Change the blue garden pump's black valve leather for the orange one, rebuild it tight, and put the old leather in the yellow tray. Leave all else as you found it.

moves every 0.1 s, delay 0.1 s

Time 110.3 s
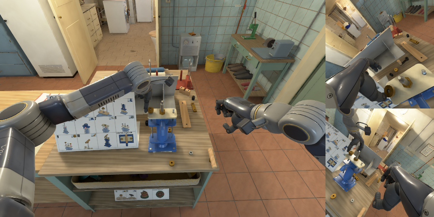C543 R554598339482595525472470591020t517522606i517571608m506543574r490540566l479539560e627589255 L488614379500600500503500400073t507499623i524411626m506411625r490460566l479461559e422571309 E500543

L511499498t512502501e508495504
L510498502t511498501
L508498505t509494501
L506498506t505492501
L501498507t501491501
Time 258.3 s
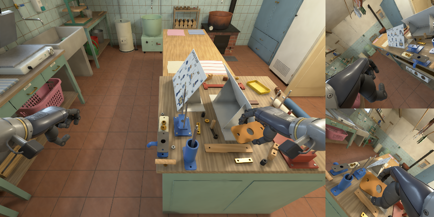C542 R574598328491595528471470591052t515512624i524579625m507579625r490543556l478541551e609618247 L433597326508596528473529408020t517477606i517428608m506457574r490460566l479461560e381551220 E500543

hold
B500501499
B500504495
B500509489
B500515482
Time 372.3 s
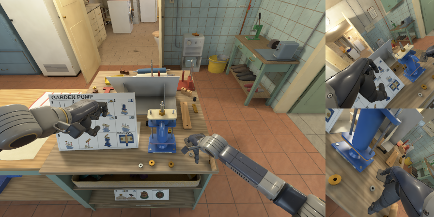C542 R542670353500600500480500598071t515488623i517605624m506543578r490540566l479539559e603616271 L453599336518595525475529408020t517477606i517428608m506457574r490460566l479461560e378552246 E500543

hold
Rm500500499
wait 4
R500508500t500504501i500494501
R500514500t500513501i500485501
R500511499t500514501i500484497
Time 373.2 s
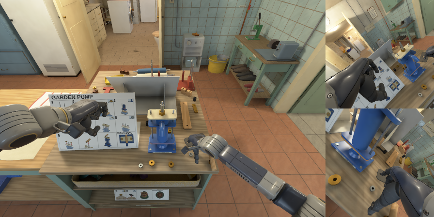C542 R542671353500600500480500598071t515488623i515604624m506543574r490540566l479539559e602616271 L453599336518595525475529408020t517477606i517428608m506457574r490460566l479461560e378552246 E500543

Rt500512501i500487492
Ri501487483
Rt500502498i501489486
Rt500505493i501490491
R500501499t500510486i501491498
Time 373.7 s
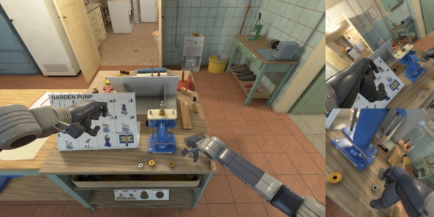C542 R542674353500600500480500598042t515504625i516578610m506543574r490540566l479539559e602617270 L453599336518595525475529408020t517477606i517428608m506457574r490460566l479461560e378552246 E500543

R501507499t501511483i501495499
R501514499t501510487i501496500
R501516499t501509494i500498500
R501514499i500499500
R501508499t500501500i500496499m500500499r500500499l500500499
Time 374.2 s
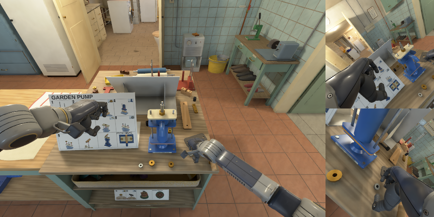C542 R542679353500600500480500598023t516519607i517570608m506543574r490540566l479539559e600619269 L453599336518595525475529408020t517477606i517428608m506457574r490460566l479461560e378552246 E500543

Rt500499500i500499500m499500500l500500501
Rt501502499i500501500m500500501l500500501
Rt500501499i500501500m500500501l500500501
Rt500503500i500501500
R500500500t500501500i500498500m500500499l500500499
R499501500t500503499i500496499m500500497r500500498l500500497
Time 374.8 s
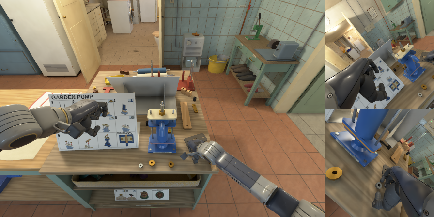C542 R542681353500600500480500598019t517522606i517569607m506543575r490540566l479539560e600620269 L453599336518595525475529408020t517477606i517428608m506457574r490460566l479461560e378552246 E500543

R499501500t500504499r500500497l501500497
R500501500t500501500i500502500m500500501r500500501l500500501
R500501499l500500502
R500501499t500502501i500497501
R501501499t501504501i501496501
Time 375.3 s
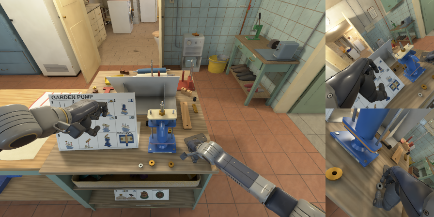C542 R542682354500600500480500598016t517525606i517569607m506543574r490540566l479539559e599620269 L453599336518595525475529408020t517477606i517428608m506457574r490460566l479461560e378552246 E500543

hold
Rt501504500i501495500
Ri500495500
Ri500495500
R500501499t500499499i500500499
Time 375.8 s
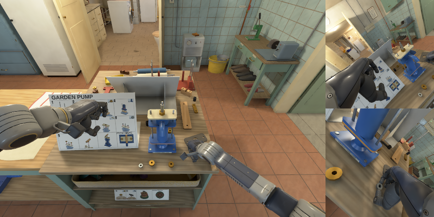C542 R542682354500600500480500598008t518530607i518562608m506543574r490540566l479539560e599620269 L453599336518595525475529408020t517477606i517428608m506457574r490460566l479461560e378552246 E500543

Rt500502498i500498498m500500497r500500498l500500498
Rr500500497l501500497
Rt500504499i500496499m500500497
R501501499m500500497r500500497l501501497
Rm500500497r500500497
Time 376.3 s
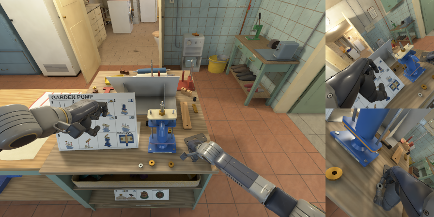C542 R542682354500600500480500598007t518531606i518561607m506543571r490540563l479539557e599620269 L453599336518595525475529408020t517477606i517428608m506457574r490460566l479461560e378552246 E500543

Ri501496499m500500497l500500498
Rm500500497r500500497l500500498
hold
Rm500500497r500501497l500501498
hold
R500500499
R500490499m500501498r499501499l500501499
